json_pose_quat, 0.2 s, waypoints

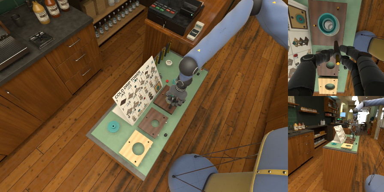R 626 -170 1012, -1 -1 -100, -100 0 1, 6, tips 0 -16 176, 15 18 178, -15 8 176. Base. Camera 594 352 1910, 21 -43 -88, -82 -56 8
{"arm": {"position": [0.626, -0.170, 1.012], "rotation": [0.010, 0.708, -0.706, 0.000], "gripper": 0.006, "thumb": [0.000, -0.016, 0.176], "index": [0.015, 0.018, 0.178], "middle": [-0.015, 0.008, 0.176]}, "base": [0.000, 0.000, 0.000]}

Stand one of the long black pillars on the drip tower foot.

{"arm": {"position": [0.626, -0.171, 1.003], "gripper": 0.000, "thumb": [0.000, -0.012, 0.175], "index": [0.015, 0.012, 0.176]}}
